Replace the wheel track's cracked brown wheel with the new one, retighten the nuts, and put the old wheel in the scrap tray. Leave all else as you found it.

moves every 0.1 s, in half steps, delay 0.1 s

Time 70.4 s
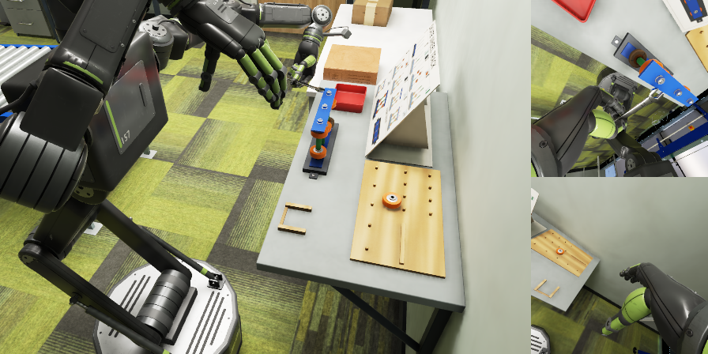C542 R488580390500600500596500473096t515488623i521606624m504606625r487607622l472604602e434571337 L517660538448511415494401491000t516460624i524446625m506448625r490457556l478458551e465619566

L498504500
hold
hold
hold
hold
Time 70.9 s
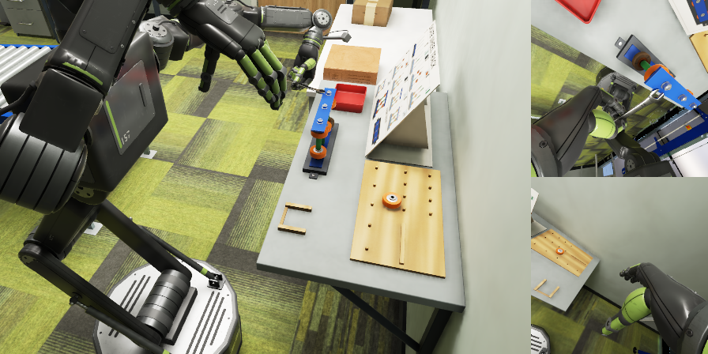C542 R488580389500600500596500473096t515488623i521606624m504606625r487607622l472604602e434571337 L517662539449509414495400492000t515460624i524447625m506447625r490457556l478458551e466620565

hold
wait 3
L497496495
hold
hold
L497494495498494498500
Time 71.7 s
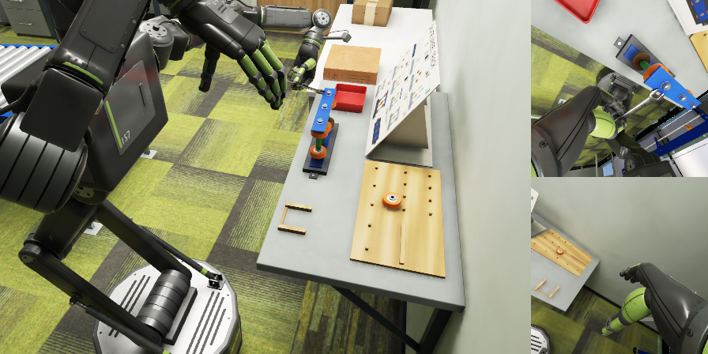C542 R488580389500600500596500473096t515488623i521606624m504606625r487607622l472604602e434571337 L517662538449510415495400492000t515460624i524447625m506448625r490457556l478458551e466620565

L495492491497488495500
L495494493499490496500
hold
hold
hold
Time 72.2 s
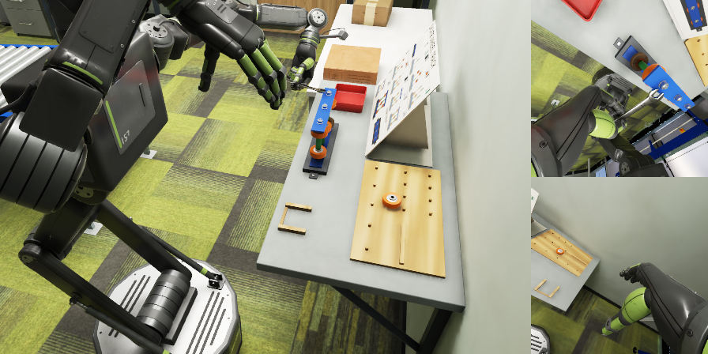C542 R488579389500600500596500473096t515488623i521606624m504606625r487607622l472604602e434571337 L517661537454510412493401493000t515460624i524447625m506448625r490457556l478458551e462619568

hold
Lm499512493
hold
hold
L498494500511502492500
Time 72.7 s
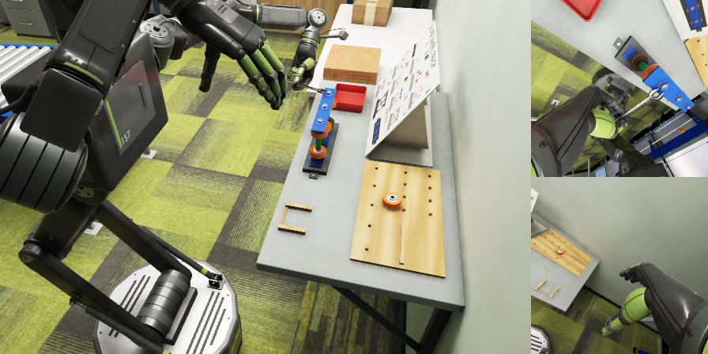C542 R488580389500600500596500473096t515488623i521606624m504606625r487607622l472604602e434571337 L517661537454510412493401493000t516460624i524447625m508448625r490457556l478458551e462619568

L498492500523502486500
L498490500527504484500
L498492500525504486500
L498494500516502490500
hold
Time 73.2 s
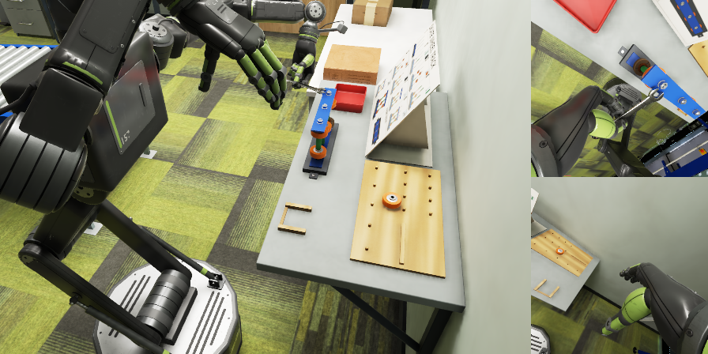C542 R488580389500600500596500473096t515488623i521606624m504606625r487607622l472604602e434571337 L517661538454530416482405476000t516460624i524447625m509448625r490457556l478458551e458616570

hold
hold
hold
Li497510496m496512493
hold
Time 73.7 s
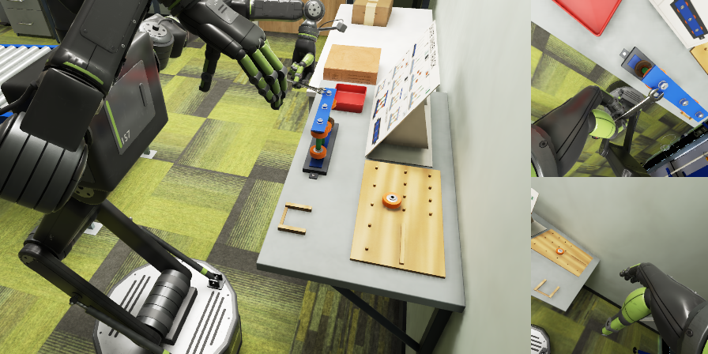C542 R488580389500600500596500473096t515488623i521606624m504606625r487607622l472604602e434571337 L517661538455532417481405474000t516460624i524447625m508448625r490457556l478458551e458615570

hold
Li497513495m503507496
L498500500496498497500i497511495
L498502498495498495500m501502499
L500500498i497512495
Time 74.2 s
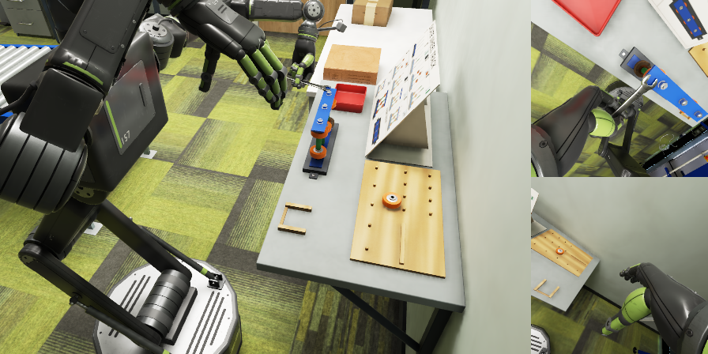C542 R488580389500600500596500473096t515488623i521606624m504606625r487607622l472604602e434571337 L517661538456531416480405475000t517451621i524447625m506455621r490457556l478458551e457615571

L505498497i497512495m500504498
L505496497
L505496497
L505496497i496512495
L503498496
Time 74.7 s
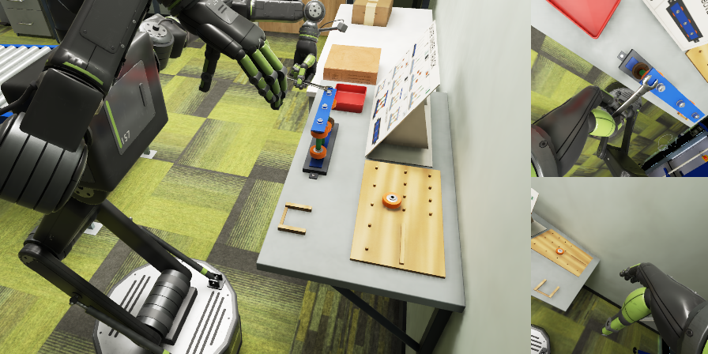C542 R488580389500600500596500473096t515488623i521606624m504606625r487607622l472604602e434571337 L519661537456531416479405476000t517451621i525446625m506455621r490457556l478458551e458616570

L503498496
L496496499
hold
hold
hold
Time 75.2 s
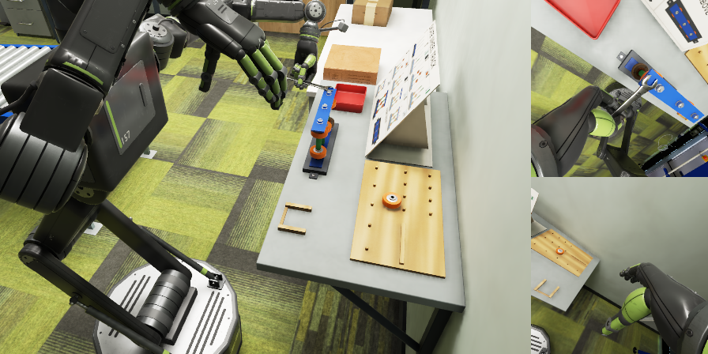C542 R488580389500600500596500473096t515488623i521606624m504606625r487607622l472604602e434571337 L519661537456531416479405476000t517451621i524446625m506455621r490457556l478458551e459616570

hold
L499498496500498500500
L497496493500494500500
L493496491500490500500
L492496489500488500500
L494496487500486500500
L494496489500484500500
